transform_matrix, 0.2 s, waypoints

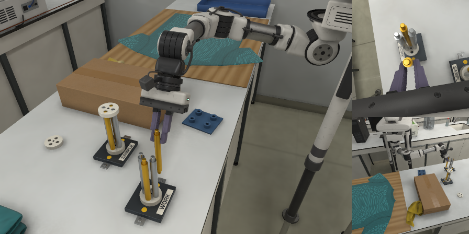R 447 638 168, -12 48 -87, 97 26 1, 15. Base. Camera 104 1039 634, 46 -64 -61, -81 -58 -1
matrix: -0.229 0.966 -0.124 0.447 0.840 0.260 0.477 0.638 0.492 0.005 -0.870 0.168; gripper: 0.015
base: 0.000 0.000 0.000

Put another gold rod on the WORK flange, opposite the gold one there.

matrix: -0.232 0.965 -0.124 0.436 0.838 0.263 0.477 0.678 0.493 0.007 -0.870 0.160; gripper: 0.000
